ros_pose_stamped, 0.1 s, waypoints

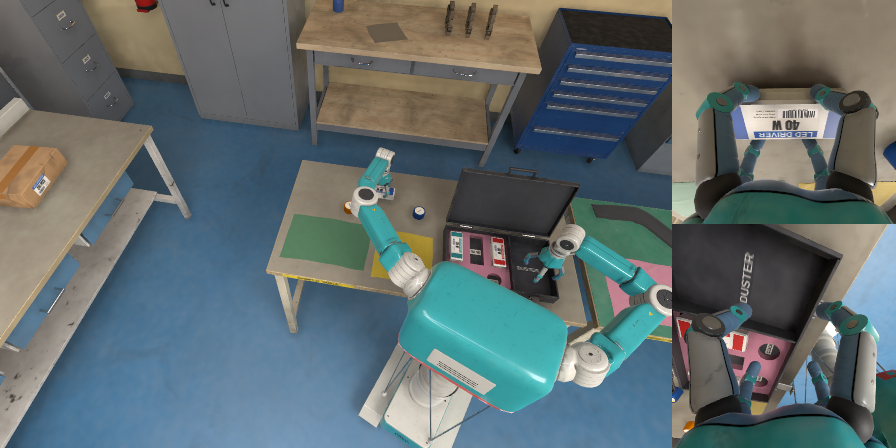R 401 -121 147, 0 0 -100, -100 7 0, 90, tips 0 -52 123, 52 0 123, 0 52 123, -52 0 123. L 507 603 31, 0 0 -100, 90 -44 0, 73, tips 0 45 123, 42 0 123, 0 -42 123, -41 0 123. Base. Camera -564 162 1360, 49 31 -82, 54 -84 1
right_pose: {position: {x: 0.4009, y: -0.1205, z: 0.1468}, orientation: {x: 0.681, y: -0.733, z: 0.001, w: 0.000}}
right_gripper: {position: 0.0904}
right_thumb: {thumb_x: 0.0000, thumb_y: -0.0517, thumb_z: 0.1230}
right_index: {index_x: 0.0517, index_y: 0.0000, index_z: 0.1234}
right_middle: {middle_x: 0.0000, middle_y: 0.0521, middle_z: 0.1231}
right_ring: {ring_x: -0.0517, ring_y: 0.0000, ring_z: 0.1229}
left_pose: {position: {x: 0.5068, y: 0.6034, z: 0.0308}, orientation: {x: -0.847, y: -0.531, z: -0.002, w: 0.002}}
left_gripper: {position: 0.0734}
left_thumb: {thumb_x: 0.0000, thumb_y: 0.0446, thumb_z: 0.1229}
left_index: {index_x: 0.0423, index_y: 0.0000, index_z: 0.1231}
left_middle: {middle_x: 0.0000, middle_y: -0.0422, middle_z: 0.1230}
left_ring: {ring_x: -0.0408, ring_y: 0.0000, ring_z: 0.1228}
base: {forward: 0.0000, left: 0.0000, turn_left: 0.000}

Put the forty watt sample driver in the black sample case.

right_pose: {position: {x: 0.4009, y: -0.1206, z: 0.1473}, orientation: {x: 0.679, y: -0.734, z: 0.001, w: 0.000}}
right_gripper: {position: 0.0901}
right_thumb: {thumb_x: 0.0000, thumb_y: -0.0522, thumb_z: 0.1230}
right_index: {index_x: 0.0519, index_y: 0.0000, index_z: 0.1235}
right_middle: {middle_x: 0.0000, middle_y: 0.0523, middle_z: 0.1232}
right_ring: {ring_x: -0.0513, ring_y: 0.0000, ring_z: 0.1229}
left_pose: {position: {x: 0.5067, y: 0.6036, z: 0.0320}, orientation: {x: -0.846, y: -0.533, z: -0.002, w: 0.002}}
left_gripper: {position: 0.0584}
left_thumb: {thumb_x: 0.0000, thumb_y: 0.0309, thumb_z: 0.1205}
left_index: {index_x: 0.0151, index_y: 0.0000, index_z: 0.1151}
left_middle: {middle_x: 0.0000, middle_y: -0.0166, middle_z: 0.1162}
left_ring: {ring_x: -0.0168, ring_y: 0.0000, ring_z: 0.1164}
base: {forward: 0.0000, left: 0.0001, turn_left: -0.001}
